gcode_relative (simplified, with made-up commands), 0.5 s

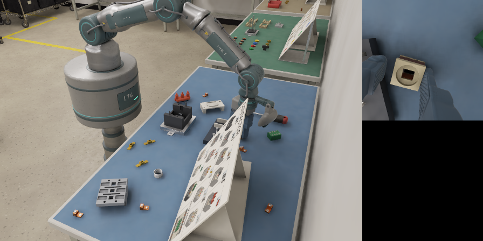R 732 26 26, 0 0 -100, 97 -25 0, 54. Base. Camera 1029 -874 732, -45 69 -57, 84 54 -2

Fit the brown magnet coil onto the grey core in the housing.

G91 G1 X0.1 Y-0.5 Z0.1 A-0.1 B-0.1 C0.1 S1.4
